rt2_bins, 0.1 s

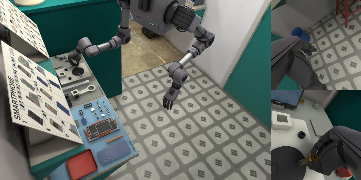R 409 -381 897, 0 1 -100, 53 -85 -1, 17, tips 15 31 124, 22 64 125, 5 62 125, -12 42 56, -28 39 51. L 82 305 826, -33 10 -94, -94 7 34, 96, tips 15 12 123, 26 -105 124, 5 -106 125, -16 -106 122, -40 -102 103. Base. Camera 900 721 1857, -50 -46 -73, -72 69 5

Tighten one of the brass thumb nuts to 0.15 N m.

0 128 128 128 129 128 87 249 128 128 128 128 128 128 128 128 128 128 128 128 128 128 128 128 128 128 128 128 128 0 128 128 128 128 128 128 128 128 128 128 128 128 128 128 128 128 128 128
